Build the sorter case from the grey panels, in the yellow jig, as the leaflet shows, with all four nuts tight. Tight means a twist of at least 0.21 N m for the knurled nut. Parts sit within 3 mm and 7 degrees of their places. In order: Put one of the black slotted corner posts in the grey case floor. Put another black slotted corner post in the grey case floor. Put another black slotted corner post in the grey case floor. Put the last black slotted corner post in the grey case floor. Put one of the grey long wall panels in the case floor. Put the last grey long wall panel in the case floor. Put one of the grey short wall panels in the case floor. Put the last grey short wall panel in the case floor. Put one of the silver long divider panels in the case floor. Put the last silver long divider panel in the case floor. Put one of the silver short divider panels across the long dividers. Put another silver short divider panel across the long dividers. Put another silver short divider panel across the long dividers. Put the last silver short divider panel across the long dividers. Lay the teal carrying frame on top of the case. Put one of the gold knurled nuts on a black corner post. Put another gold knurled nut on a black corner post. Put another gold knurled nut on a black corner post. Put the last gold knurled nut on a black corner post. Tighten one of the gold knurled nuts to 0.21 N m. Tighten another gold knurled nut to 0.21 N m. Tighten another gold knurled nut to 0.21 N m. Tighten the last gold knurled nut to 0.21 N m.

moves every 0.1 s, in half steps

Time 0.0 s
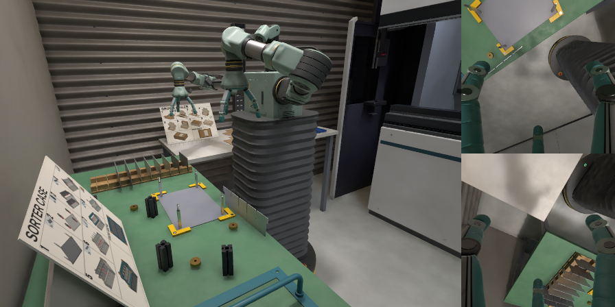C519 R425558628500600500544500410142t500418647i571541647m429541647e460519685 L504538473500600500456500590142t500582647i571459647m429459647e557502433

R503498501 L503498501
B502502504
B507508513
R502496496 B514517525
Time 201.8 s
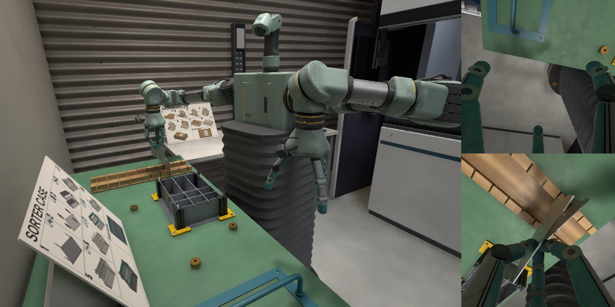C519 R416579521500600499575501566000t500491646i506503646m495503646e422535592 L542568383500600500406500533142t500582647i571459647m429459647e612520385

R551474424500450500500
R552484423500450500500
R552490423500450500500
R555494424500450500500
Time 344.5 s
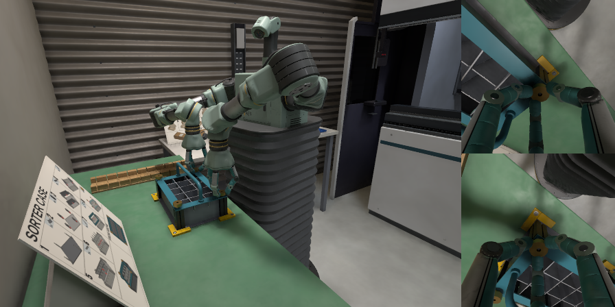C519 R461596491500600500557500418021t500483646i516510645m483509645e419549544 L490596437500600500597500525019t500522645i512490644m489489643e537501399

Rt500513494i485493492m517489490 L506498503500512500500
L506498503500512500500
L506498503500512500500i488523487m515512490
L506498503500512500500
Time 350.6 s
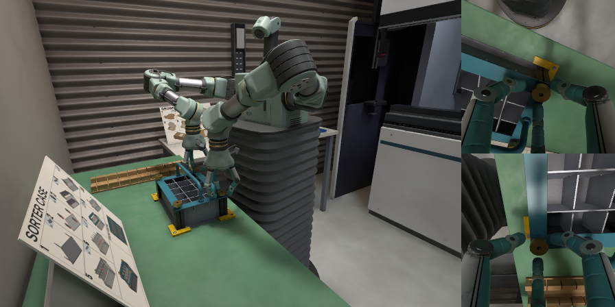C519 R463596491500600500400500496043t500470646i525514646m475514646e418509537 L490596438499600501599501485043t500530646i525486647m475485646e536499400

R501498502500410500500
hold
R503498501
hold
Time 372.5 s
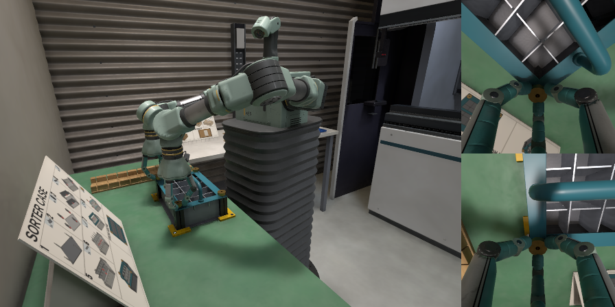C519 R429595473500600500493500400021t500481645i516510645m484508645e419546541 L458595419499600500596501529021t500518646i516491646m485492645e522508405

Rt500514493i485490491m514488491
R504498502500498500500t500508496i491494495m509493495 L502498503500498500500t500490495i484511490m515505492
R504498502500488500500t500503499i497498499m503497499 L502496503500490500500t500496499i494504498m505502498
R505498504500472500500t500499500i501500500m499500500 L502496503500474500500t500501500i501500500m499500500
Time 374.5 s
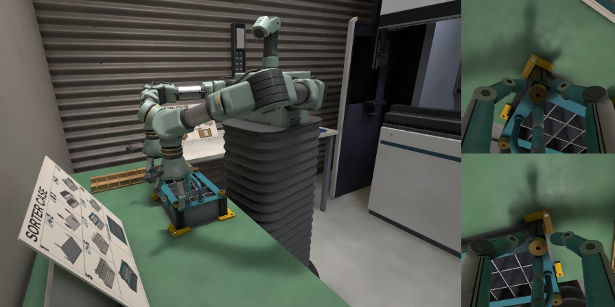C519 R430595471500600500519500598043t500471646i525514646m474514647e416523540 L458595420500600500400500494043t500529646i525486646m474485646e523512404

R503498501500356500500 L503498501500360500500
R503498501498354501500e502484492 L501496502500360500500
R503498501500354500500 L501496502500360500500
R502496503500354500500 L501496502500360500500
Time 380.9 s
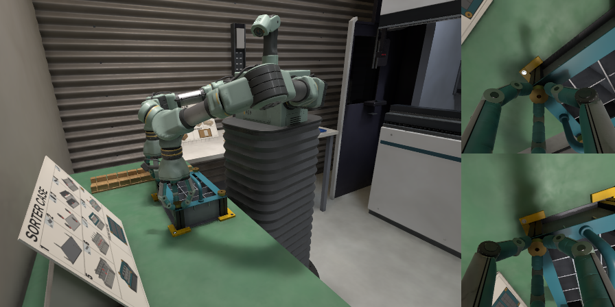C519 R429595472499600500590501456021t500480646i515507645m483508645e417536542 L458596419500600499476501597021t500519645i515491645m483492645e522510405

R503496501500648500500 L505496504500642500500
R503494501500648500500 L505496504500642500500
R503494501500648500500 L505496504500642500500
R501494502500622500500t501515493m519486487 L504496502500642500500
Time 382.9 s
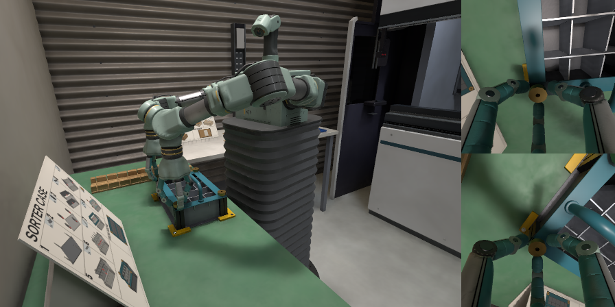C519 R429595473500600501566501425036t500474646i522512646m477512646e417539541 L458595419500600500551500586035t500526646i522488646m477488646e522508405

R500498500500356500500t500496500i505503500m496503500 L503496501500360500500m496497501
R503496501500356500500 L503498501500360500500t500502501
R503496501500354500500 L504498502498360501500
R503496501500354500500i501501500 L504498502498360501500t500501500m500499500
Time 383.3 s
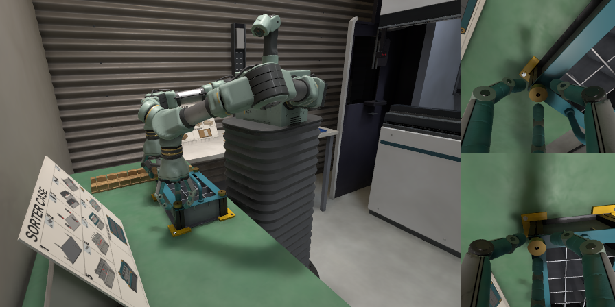C519 R429595472499600500600501497043t500471646i525514646m474514646e417532541 L458595419500600500475500597042t500529647i525486646m475486647e522510404

R501496502500354500500m501500500 L502496503498360501500
R501496502499356498500 L501496502500360500500
R501498502499356498500 L501498502500360500500e497508502
R501498502499356498500 L503498501500360500500
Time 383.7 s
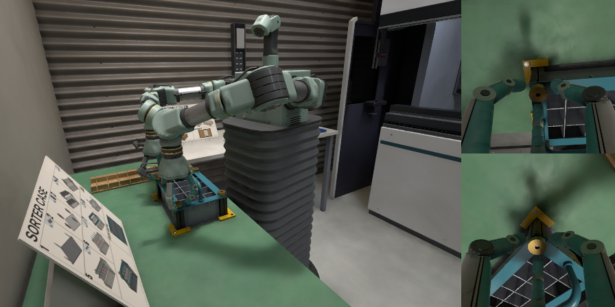C519 R429595472500600500571500570043t500471646i526515646m475514646e416527541 L458595419500600500414500551043t500529647i525486646m475485647e523511404

R501498502498354501500 L504498502500360500500
R503496501498354501500 L504496502500362500500
R503496501498354501500 L504498502500360500500
R503496501500354500500 L503498501500360500500
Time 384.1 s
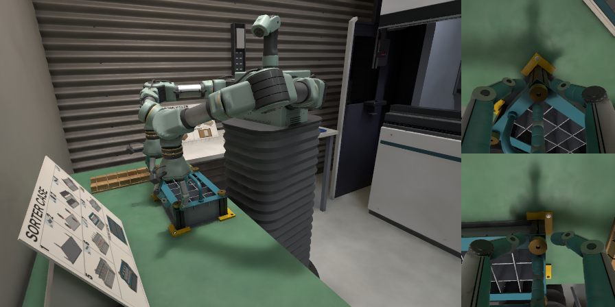C519 R430595472500600499497501600043t500471646i526515646m475514646e416521540 L458595420501600500403501475043t500529647i525486646m475485647e523512403

R501496502500354500500 L503498501500360500500
R501498502500354500500 L503498501500360500500
R501498502500356500500 L501498502500360500500
R503498501500356500500 L501498502500360500500
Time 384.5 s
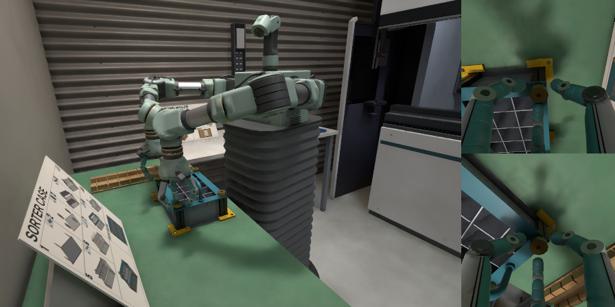C519 R430595472500600500425500566043t500471646i526515646m475514646e417517539 L458595420500600501449501414043t500529647i525486646m475485647e524515403

R503496501500356500500 L501498502500360500500
R501496502500354500500 L501498502500360500500
R501496502500354500500 L502498503500360500500
R501498502500354500500 L502496503499360498500
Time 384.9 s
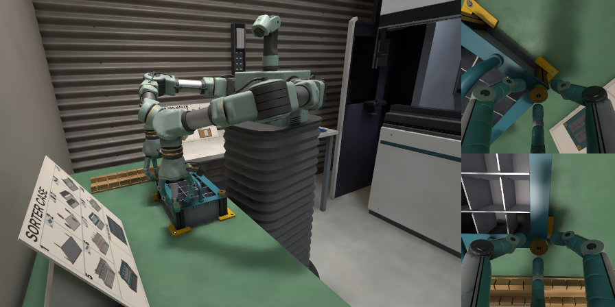C519 R430595473500600500400501491043t500471646i526515646m475514646e417513538 L458595420500600501525501403043t500529647i525486646m475485647e525518402

R503500501500354500500 L503496501500360500500
R503500501500354500500 L503498501500360500500
R504502502500362500500 L503500501500362500500
R503498501500400500500 L503500501500362500500
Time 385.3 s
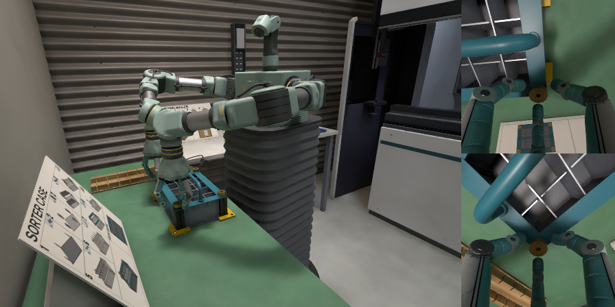C519 R430595473500600500437500422043t500471646i526515646m475514646e418510537 L458595420500600501586500449043t500529647i525486646m475485647e525521402

L503500501500368500500
R501498502500478500500 L503498501500404500500
L503498501500446500500
L503498501500478500500
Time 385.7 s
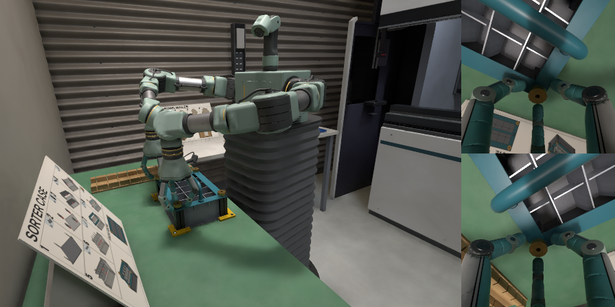C519 R430595473500600501450501413043t500471646i526515646m475514646e418509537 L458595419500600501600500497043t500529647i525486646m475485647e526524401

hold
hold
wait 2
R500496500t500503500i497498500m503498500 Lt500496500i497501501m503502500
Rt500511500i490495500m510495500 Lt500489500i491505501m509506500
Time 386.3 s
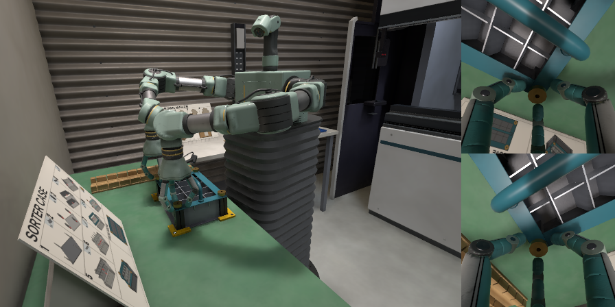C519 R430595473500600501450501413042t500472646i525515646m475514646e418509537 L458595419500600501600500499042t500529647i525486646m475485647e526524401

Ri490495500 Lt500496499i495503499m505503499
Rt500502500i497498499m504498499 Lt500498500i498501500m502501500
Rt500507497i490494495m510494495 Lt500499499i498501499m502501499
Rt500511495i486492493m515491492 Lt500491497i490506496m510506496
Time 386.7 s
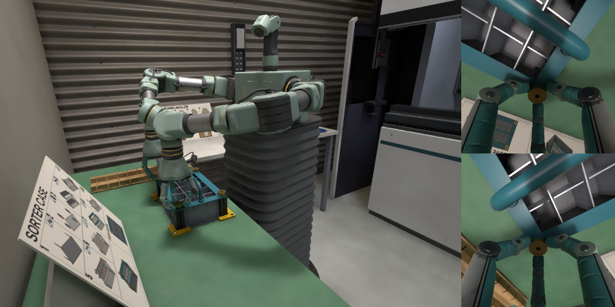C519 R429595473500600501450501413025t500480646i517510645m482510646e418509537 L458595419500600501600500499030t500523646i520488646m480489646e526524401

Rt500508497i490494496m511493495 Lt500498500i498501500m502501500
Rt500509496i489494495m512493494 Lt500499501i501500501m499499501
Ri488493494m513493493 Lt500496499i493504497m506504497
Lt500489495i484509492m515509492
Lt500485492i479512488m520512488
Lm519511489
Li481510489m519510489
hold
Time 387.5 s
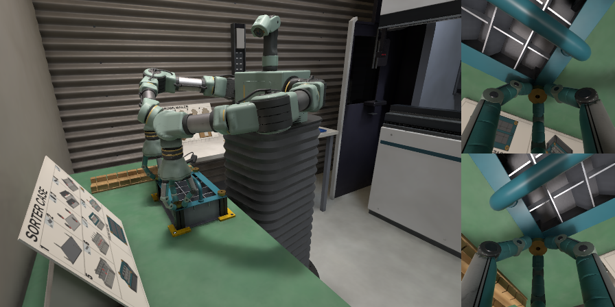C519 R429595473500600501450501413022t500481645i516509645m484509645e418509537 L458596419500600501600500499021t500518645i516491646m484491645e526524401

R501498502500524500500 L503496501500524500500
R501498502500564500500 L501496502500566500500
R501498502500604500500e496522505 L501496502500606500500
R501496502500626500500 L501496502500630500500t500490495i484509491m516508491
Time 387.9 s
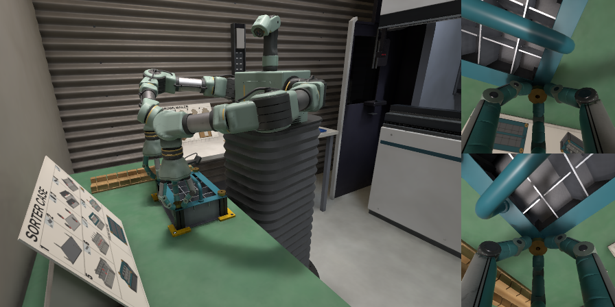C519 R429595473500600501428501430022t500481646i516509645m484510645e418510537 L458596419500600501596500471021t500518645i516491646m483491645e525523401

R501496502500634500500 L502496503500638500500t500492496i488507493m513506493
R501496502500638500500t500510495i487493493m514492493 L502496503500642500500t500490495i486508492m516507492
R501498502501638502500t500512495i485492492m516491492 L502496503500642500500t500488494i484509490m518507490
R503496501501638502500t500514493i482491490m517490490 L502496503500642500500t500486493i482510489m520508489
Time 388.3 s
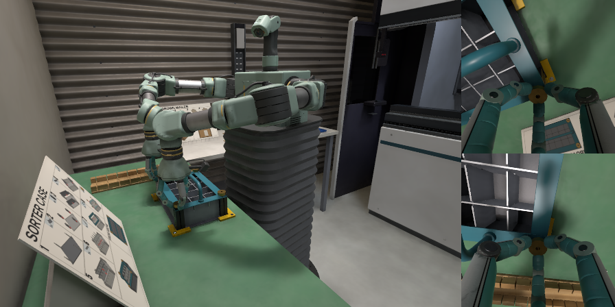C519 R430595472501600500400501499022t500481646i516509645m484509645e417514538 L458596420500600500548500412021t500519645i516491645m483492645e525520402

R503496501501638502500t500515493m518489490 L504496502500642500500
R503496501498638501500 L504494502500642500500
R502496503498638501500m518489489 L502494503500644500500
R502496503498638501500 L502494503500644500500
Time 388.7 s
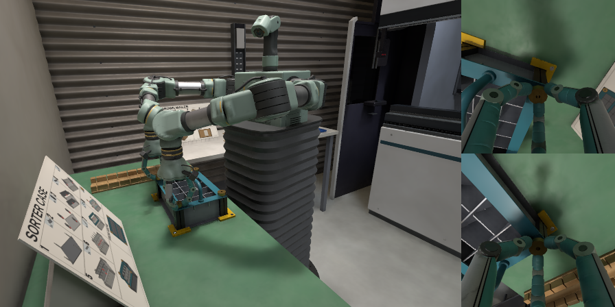C519 R430595472501600500428501569021t500481645i516509645m484509646e417517539 L458596419501600500470500404021t500519645i515491645m483492645e524517402

R502496503500640500500 L502494503500642500500
R502496503500640500500e497536502 L504494502500642500500
R502496503500640500500 L504494502500642500500
R502496503500638500500 L504494502500642500500
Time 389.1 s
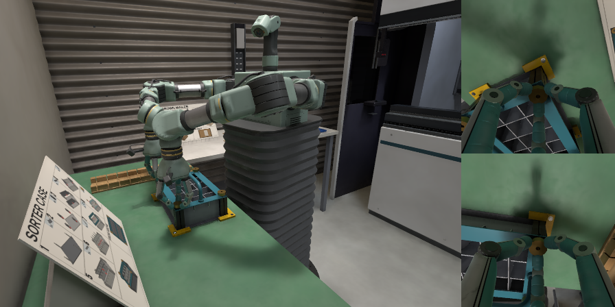C519 R430595472501600499497501600021t500481645i516509645m484509645e416522541 L458596419501600500411500455021t500519645i516491645m483492645e523514403

R504498502500638500500 L504494502500642500500
R504498502500638500500i482490490m519491489 L504494502500642500500
R504498502500638500500 L504494502500642500500
R502498503500638500500 L504494502500642500500
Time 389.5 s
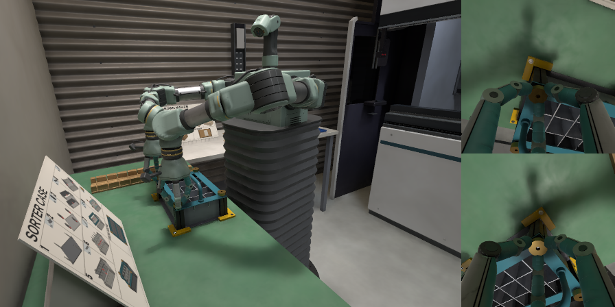C519 R429595471500600499568501574021t500481645i516509645m484509645e416527542 L458596419500600500405500532021t500519645i516491645m483492645e523512404

R502498503502638499500 L505494501500642500500
R502498503502638499500 L505494501500642500500i483510490m520507489
R501496502502640499500 L505494501500642500500
R502496503501640502500 L505494501500644500500
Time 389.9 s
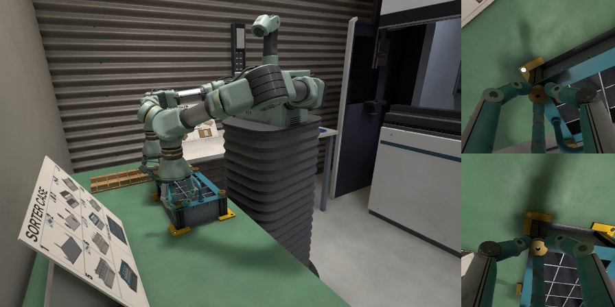C519 R429595472500600500600500505021t500482645i516509645m484510645e416532542 L458596419500600500457500590021t500519645i516491645m484491645e522510404

R504496502501638502500 L504494500500644500500
R504496502500638500500 L504494500500642500500
R504498502500638500500 L503494501500642500500
R504496502500638500500 L503494501500642500500
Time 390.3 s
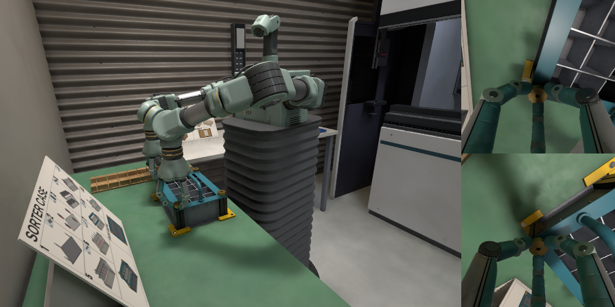C519 R428595472500600500575500434021t500482645i516509645m484510645e417537542 L458596419500600500535500594021t500519645i517492645m484491645e522509405

R504496502500638500500 L503494501500642500500
R504496502500638500500 L503494501500642500500i481509489
R503496501500616500500 L503494501500618500500
R503498501500574500500 L503494501500576500500
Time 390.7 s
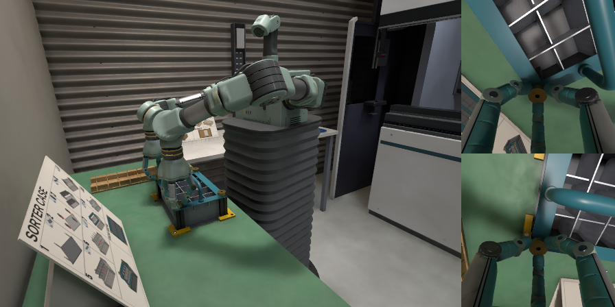C519 R429595473500600501509501400021t500482645i516509645m484510645e418543541 L458596419500600500590500543021t500518645i517491645m484491645e522508405

Rt500511495i484491491m516491491 Lt500489495i484508492m516507492
Rt500509496i486493493m513492493 Lt500492497i487506494m513505494
Rt500508496i487493493m512493494 L503494501500504500500
Lt500492496
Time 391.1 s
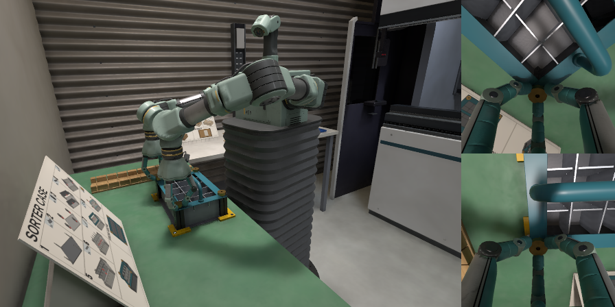C519 R429595473500600501494501400022t500481646i516509645m484509645e419544541 L458596419500600500596500528022t500519645i517491646m484491645e522508405

Rt500509496
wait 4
L503492501
hold
hold
R504496502500494500500t500505498i493497497m507497497 L503492501498494501500t500496498i493503497m507503497
R502494503500484500500t500501500i499500500m501500500 L504490502498484501500t500499500i499500500m501500500
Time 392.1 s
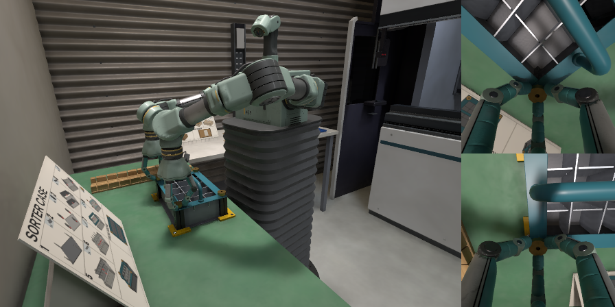C519 R429595473500600501495501400022t500481646i516509645m484509646e419544541 L458596419500600500596500529022t500519645i517491646m484491646e522507405

R504494502500456500500t500498500i501501500m499501500 L504490502500456500500t500501500i501499500m499499500
R504494502500416500500t500497500i502501500m498501500 L501490502500420500500t500503500i502499500m498499500
R504494502500382500500t500496500i503501500m497502500 L501494502500388500500t500504499i503498499m497498499
R504494502500364500500t500493500i507503500m494504500 L503498501500370500500t500507500i506496499m493497500
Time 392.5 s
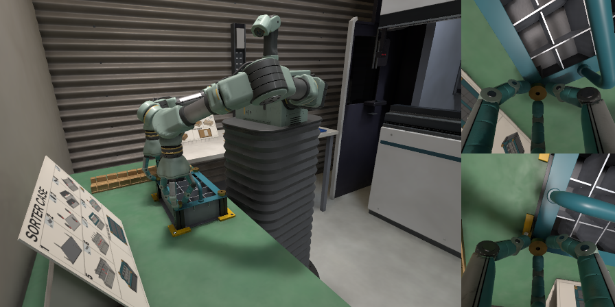C519 R429595473500600501532501405028t500478646i518511646m481511646e418541541 L458594419500600500579500561028t500522645i520489646m482489646e522507405

R503496501500358500500m494504500e495468499 L504498502500362500500t500506501i506496500m493497501
R501496502500356500500t500495500 L504498502500360500500t500505501m495497501
R501496502500354500500t500497501i503501501 L504498502500360500500t500503501m497498501e497504502
R501498502500354500500i502501501 L503498501500360500500
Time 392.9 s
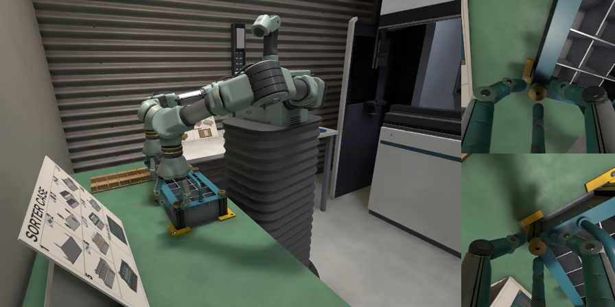C519 R429595472499600500591501457041t500471646i524514646m475515646e417535542 L458594419500600500514500599041t500528646i525486646m476486646e522508405

R501498502500354500500 L503498501498360501500
R501498502500354500500 L503498501498360501500
R501496502500356500500 L503498501500360500500
R501496502500356500500 L503496501500360500500
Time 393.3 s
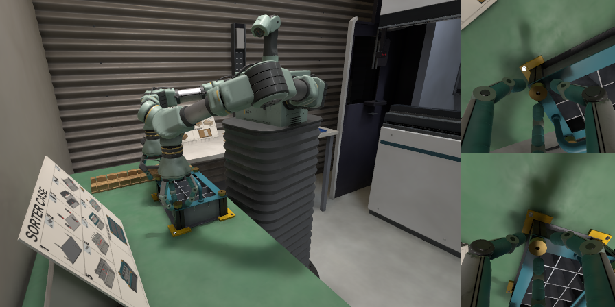C519 R429595472499600500593501537043t500470647i525514647m475515646e416529541 L458594419500600500440500580042t500529646i525486646m475485647e522509404

R503496501500354500500 L503496501500360500500
R503498501500354500500 L503498501500360500500
R503498501500354500500 L504498502500360500500
R503498501500354500500 L501498502500360500500
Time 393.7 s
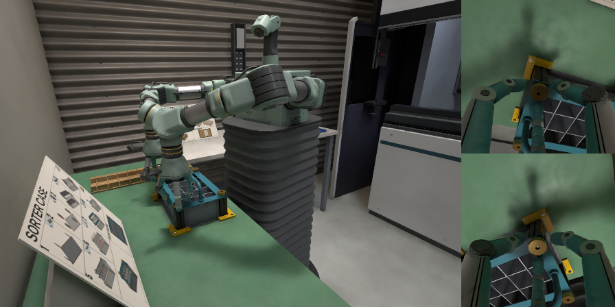C519 R429595472500600500536500593043t500470647i525515647m475515646e416523541 L459594419500600500401500514042t500529646i525486646m475485647e523511404

R501496502500354500500 L501498502500360500500
R501496502500354500500 L501498502500360500500
R501496502500354500500 L503498501500360500500
R503496501500354500500 L503496501500360500500
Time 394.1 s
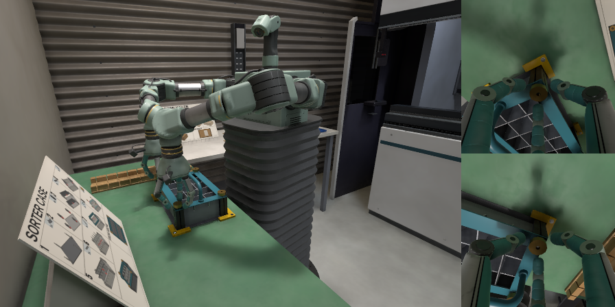C519 R430595472500600500457500590043t500470647i525515647m475515646e416518540 L458594419500600500420501440042t500529646i525486646m475485647e524513403

R501498502500354500500 L504498502500360500500
R501496502500356500500 L502498503500360500500
R502498503500356500500 L502498503500360500500
R503496501500354500500 L501498502500360500500
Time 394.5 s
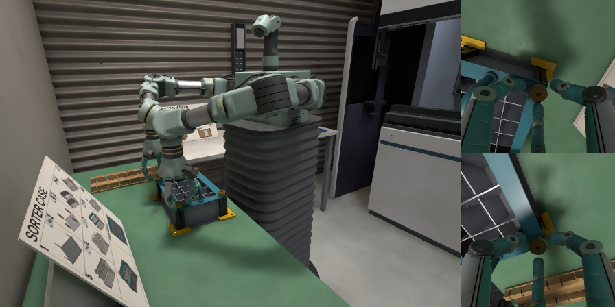C519 R430595472500600500405500530043t500470647i525515647m475515646e417514539 L458594420500600501486501401042t500529646i525486646m475485647e524515402

R504498502500354500500 L503498501500360500500
R503498501500354500500 L501498502500360500500
R504500502500354500500 L504498502500360500500
R504500502500354500500 L502498503500360500500
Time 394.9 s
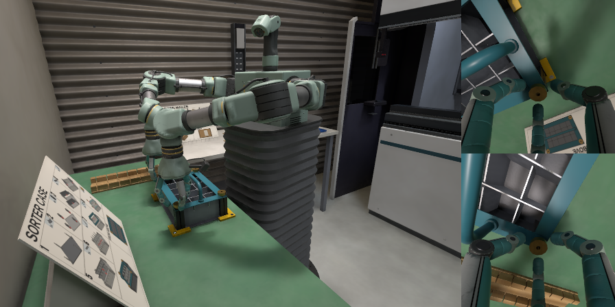C519 R430595473500600500413500451043t500470647i525515647m475515646e418511538 L458594420500600501560501420042t500529646i525486646m475485647e525518402

R501500502500378500500 L504498502500360500500
R501498502500422500500 L501498502500360500500
L501498502500382500500
L503500501500424500500
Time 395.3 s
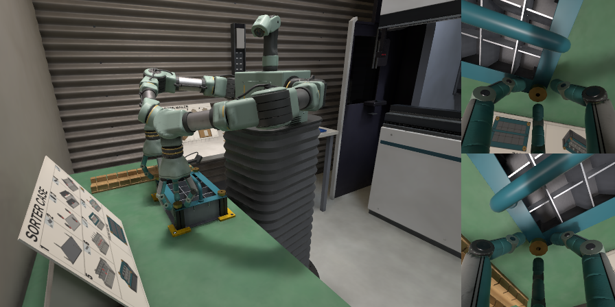C519 R429595473500600500450500413043t500470647i525515647m475515646e418509537 L458595420500600500599500484042t500529646i525486646m475485647e526522401

hold
hold
hold
hold
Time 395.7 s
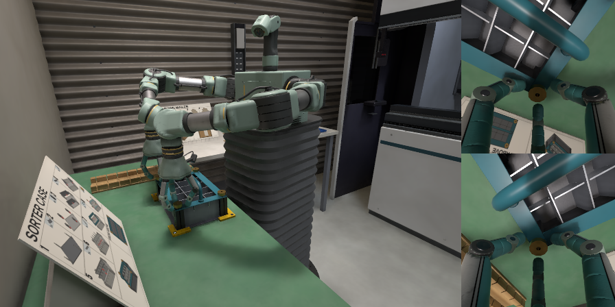C519 R429595473500600500451500413043t500470647i525515647m475515646e418509537 L458595419499600500600501500042t500529646i525486646m475485647e526523401

R501500502t500505500i496498500m503498501 L501500502t500496500i497501500m504502500
Rt500512500i490494500m509494501 L501502502t500489500i490505500m510506500
Rt500503499i497498499m502498499 Lt500495498i494503498m507504497
Rt500510496i488493495m512493495 Lt500498500i499501500m502502500
